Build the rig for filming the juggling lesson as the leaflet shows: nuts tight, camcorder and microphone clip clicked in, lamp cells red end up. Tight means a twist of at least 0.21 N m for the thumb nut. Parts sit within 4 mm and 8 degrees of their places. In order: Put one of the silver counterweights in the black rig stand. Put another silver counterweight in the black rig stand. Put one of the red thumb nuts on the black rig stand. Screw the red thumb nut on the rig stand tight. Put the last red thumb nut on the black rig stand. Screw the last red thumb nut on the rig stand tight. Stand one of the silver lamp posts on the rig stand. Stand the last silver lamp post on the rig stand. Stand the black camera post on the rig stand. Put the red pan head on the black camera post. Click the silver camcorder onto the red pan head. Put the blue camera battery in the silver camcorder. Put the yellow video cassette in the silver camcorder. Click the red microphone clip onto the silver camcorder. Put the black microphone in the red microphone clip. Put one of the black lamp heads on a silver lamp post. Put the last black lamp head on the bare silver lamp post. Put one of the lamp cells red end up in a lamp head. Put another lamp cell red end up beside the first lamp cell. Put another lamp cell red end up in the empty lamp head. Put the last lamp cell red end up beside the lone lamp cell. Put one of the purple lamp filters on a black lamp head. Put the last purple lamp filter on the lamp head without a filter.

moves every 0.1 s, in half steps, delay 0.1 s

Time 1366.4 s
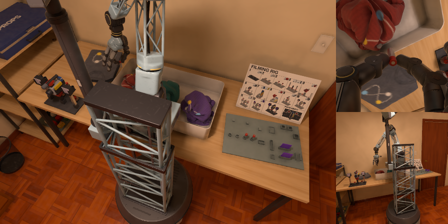C553 R421723521494600494426492433009t500484676i530594676m500516678r470594676e483573465

R344504428499446502500
R347502431499456502500
R354500435499470502500
R369500440501486503500
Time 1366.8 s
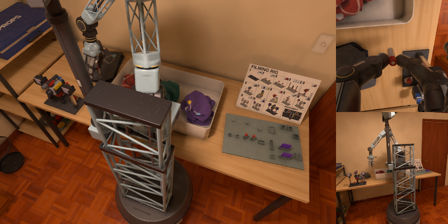C553 R388723507496600491456491411009t500484676i530594676m500516678r470594676e470579474

R384498442
R398496449499500502500
R410498457
R430508466
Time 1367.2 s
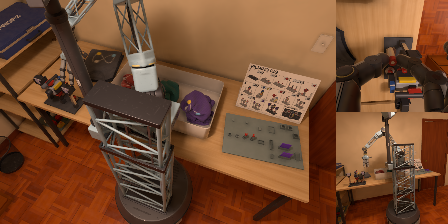C553 R363723495497600491462491408008t500484676i530594676m500516678r470594676e454583478

R447516472
R469522485
R487524496
R497516501
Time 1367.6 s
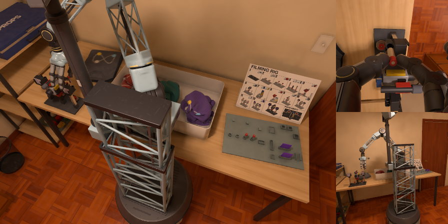C553 R352726490497600491462490408008t500484676i530594676m500516678r470594676e445587480

hold
hold
hold
hold
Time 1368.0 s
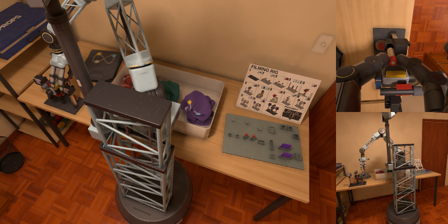C553 R351728490496600491462490408008t500484676i530594676m500516678r470594676e444588481

R500502500
R498506499
R497510501
R496514500
R498516499
